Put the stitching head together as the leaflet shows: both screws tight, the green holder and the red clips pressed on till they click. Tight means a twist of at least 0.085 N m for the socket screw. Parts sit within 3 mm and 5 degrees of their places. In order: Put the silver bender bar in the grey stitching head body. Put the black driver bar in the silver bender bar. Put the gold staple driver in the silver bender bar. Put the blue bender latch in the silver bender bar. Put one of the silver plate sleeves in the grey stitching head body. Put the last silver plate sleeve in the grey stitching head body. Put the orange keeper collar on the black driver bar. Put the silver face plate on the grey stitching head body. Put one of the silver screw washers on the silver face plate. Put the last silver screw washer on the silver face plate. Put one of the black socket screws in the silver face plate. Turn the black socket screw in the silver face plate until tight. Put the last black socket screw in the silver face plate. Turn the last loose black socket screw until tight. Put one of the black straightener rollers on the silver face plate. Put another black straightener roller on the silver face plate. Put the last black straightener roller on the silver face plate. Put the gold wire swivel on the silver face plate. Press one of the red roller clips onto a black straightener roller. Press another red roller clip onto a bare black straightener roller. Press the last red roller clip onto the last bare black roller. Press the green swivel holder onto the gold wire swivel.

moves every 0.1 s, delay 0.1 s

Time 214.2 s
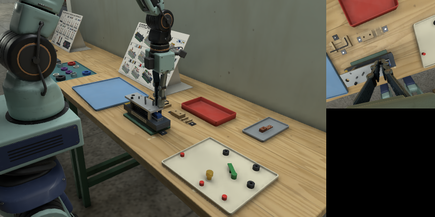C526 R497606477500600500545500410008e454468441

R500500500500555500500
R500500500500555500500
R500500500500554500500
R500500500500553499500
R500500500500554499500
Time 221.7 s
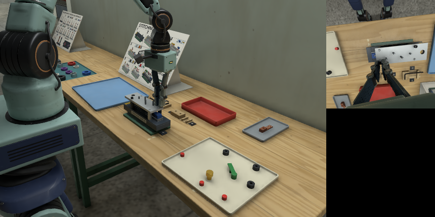C526 R496606477500600500429500570007e439473460

R501501499500521500500
hold
hold
R500501499499500499514
R500501499500500499505
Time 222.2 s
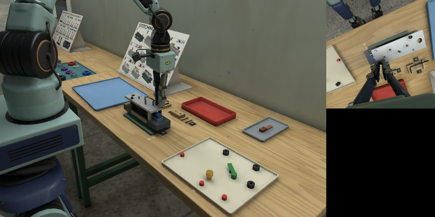C526 R496606478500600500448500586008e437474462

R501501499500500500500
hold
hold
hold
hold
R500492500
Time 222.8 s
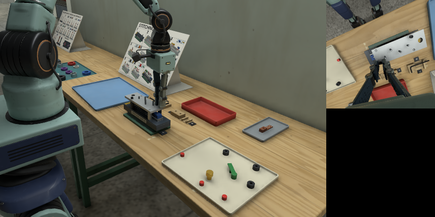C526 R497606477500600500448500586013e437474462

R502484498500500500526
R515484487500498500500
R530489476500496500500
R539495469500494500500
R542498465500492500500
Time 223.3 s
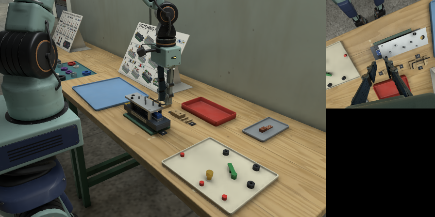C526 R505600470500600500445500583039e442473458

R542500464500492500500
R542501464500491500500
R542502464500490500500
R542504465500490499500
R541509466500491499500
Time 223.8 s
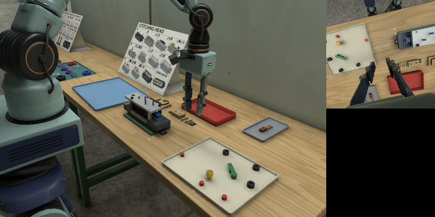C526 R529600450499600500431499572039e462478453

R540514467500492499500
R536522470500493499500
R529529476500493499500
R518531485500495499500
R508528492500497499500
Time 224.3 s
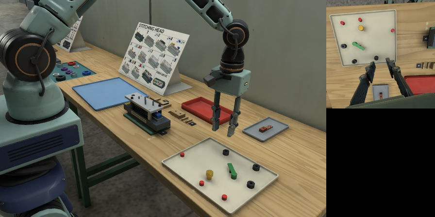C526 R547610435499600500422499562039e478489449

R502520498
R500512500
R500506500
hold
hold
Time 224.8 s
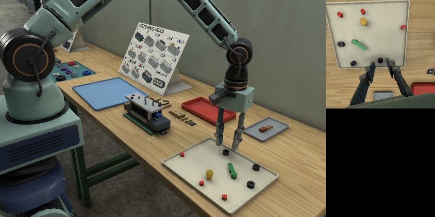C526 R549620433500600500420500560039e484494448

hold
hold
R500507500
R500513499
R500513499
R500509499
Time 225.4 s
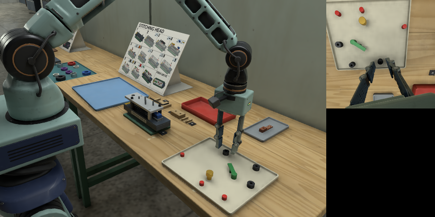C526 R549623433500600500420500560039e485496448

R499505500
hold
R500500500
R500500500500500500477
hold
